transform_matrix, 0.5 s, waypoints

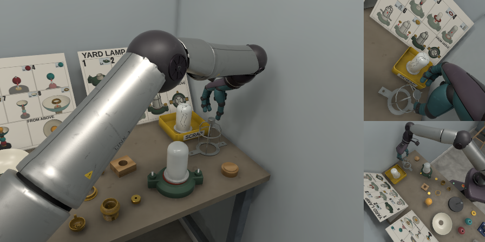R 743 -11 147, 0 0 -100, 52 85 0, 44, tips 15 17 125, 24 76 125, 6 76 125, -10 40 66, -21 39 60. Camera 6 -278 558, 77 39 -50, 48 -87 6
matrix: -0.854 0.520 0.000 0.743 0.520 0.854 -0.001 -0.011 -0.001 -0.001 -1.000 0.147; gripper: 0.044; thumb: 0.015 0.017 0.125; index: 0.024 0.076 0.125; middle: 0.006 0.076 0.125; ring: -0.010 0.040 0.066; little: -0.021 0.039 0.060

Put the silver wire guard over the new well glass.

matrix: -0.854 0.520 0.000 0.742 0.520 0.854 -0.001 -0.011 -0.001 -0.001 -1.000 0.134; gripper: 0.042; thumb: 0.015 0.019 0.125; index: 0.024 0.075 0.125; middle: 0.006 0.075 0.126; little: -0.021 0.039 0.059
